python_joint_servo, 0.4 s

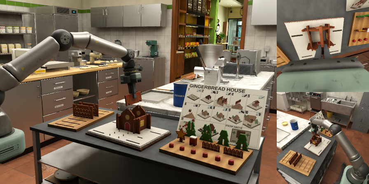R joints 19 50 -8 58 -3 68 -17, 654 -297 208, -2 -18 -98, -10 -98 18, 7. Torso joints 580. Base. Camera -559 -1045 525, 84 50 -20, 51 -86 1
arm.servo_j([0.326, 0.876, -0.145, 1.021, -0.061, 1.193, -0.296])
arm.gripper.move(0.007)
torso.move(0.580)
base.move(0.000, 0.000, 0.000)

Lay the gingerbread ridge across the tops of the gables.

arm.servo_j([0.326, 0.886, -0.144, 1.031, -0.060, 1.174, -0.295])
arm.gripper.move(0.000)
